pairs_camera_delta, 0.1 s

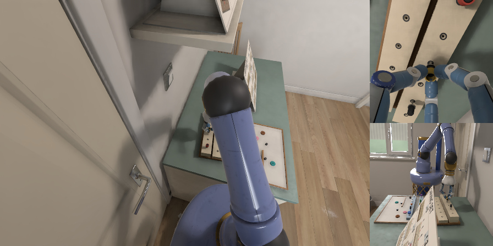R 131 27 836, 0 60 80, -95 -25 19, 11, tips 0 -14 146, 11 6 146, -11 7 146. Base. Camera 782, 0 -60 -80

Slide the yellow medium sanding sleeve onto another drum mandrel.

position x=+1 y=+3 z=+3 grip=-11 thumb thumb_x=+0 thumb_y=+5 thumb_z=-2 index index_x=-5 index_y=-3 index_z=-3 middle middle_x=+5 middle_y=-3 middle_z=-3
